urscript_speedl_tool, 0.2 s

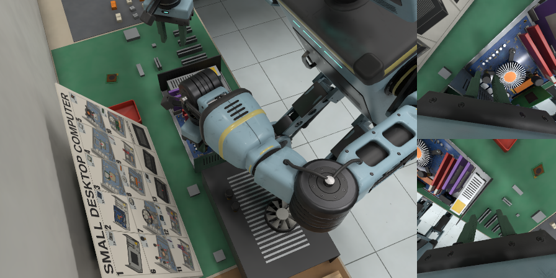R -108 685 720, 1 100 0, -96 1 26, 43. L -27 784 459, 0 100 0, 55 0 84, 26. Base. Camera 1641, -2 86 51, 100 2 0

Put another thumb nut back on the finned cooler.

speedl(in_tool([0.000, 0.000, 0.000, 0.00, 0.00, 0.00]), a=5) # right
rq_move(156) # right
speedl(in_tool([-0.003, -0.001, -0.034, 0.00, 0.00, -0.08]), a=5) # left
rq_move(196) # left
set_base([0.000, 0.000, 0.00])
